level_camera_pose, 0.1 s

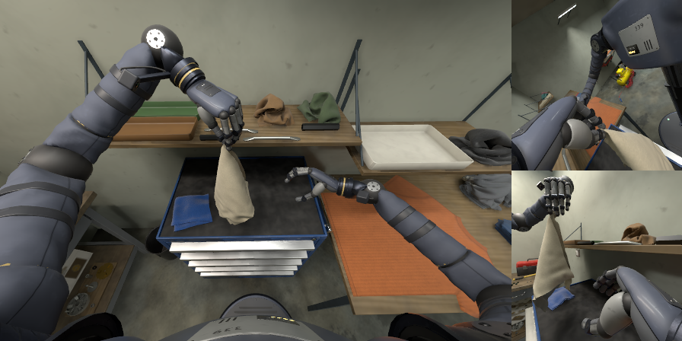R 131 478 337, -79 61 -9, -46 -49 74, 57, tips 15 11 125, 21 83 126, 4 83 125, -12 84 121, -28 85 109. L -66 261 317, 20 97 -11, -83 22 51, 0, tips 17 -41 125, 23 -54 126, 4 -44 125, -12 -47 122, -28 -49 109. Base. Head 0 49. Camera 1649, 0 75 66, 100 0 0
R533620334421561491454451574057t500500500i500500500m500500500r500500500l500500500 L483565329520597489417522551000t500500500i500500500m500500500r500500500l500500500 B500500500 E500500

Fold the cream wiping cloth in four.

R531619334420558488456456578057i500500499 L482565328518598488419522554000t501476490i497515494m501504498
